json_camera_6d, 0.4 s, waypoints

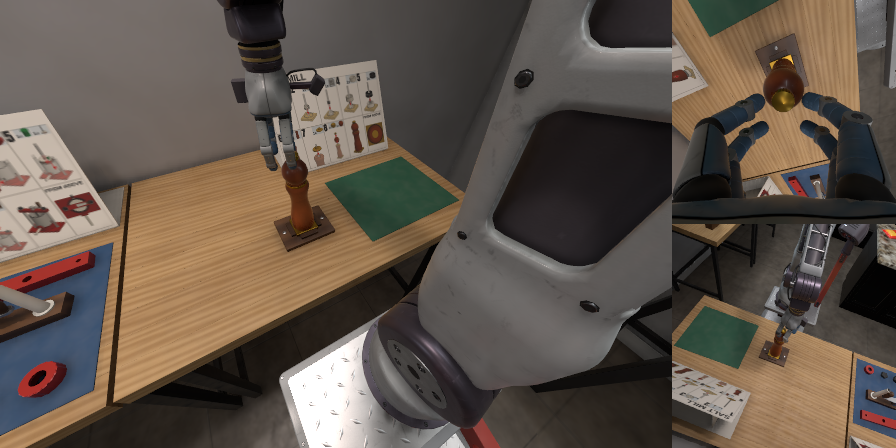R -108 -139 449, 0 65 76, 16 75 -64, 40, tips 19 -28 147, 18 28 147, -18 27 147, -18 -27 147. Camera 483, 0 -65 -76
{"arm": {"position": [-0.108, -0.139, 0.449], "rotation": [0.987, -0.120, 0.103, 0.158, 0.748, -0.645], "gripper": 0.040, "thumb": [0.019, -0.028, 0.147], "index": [0.018, 0.028, 0.147], "middle": [-0.018, 0.027, 0.147], "ring": [-0.018, -0.027, 0.147]}}

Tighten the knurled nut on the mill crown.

{"arm": {"position": [-0.108, -0.138, 0.449], "rotation": [0.988, -0.118, 0.102, 0.156, 0.748, -0.645], "gripper": 0.020, "thumb": [0.019, -0.019, 0.147], "index": [0.018, 0.018, 0.147], "middle": [-0.018, 0.018, 0.147], "ring": [-0.018, -0.019, 0.147]}}
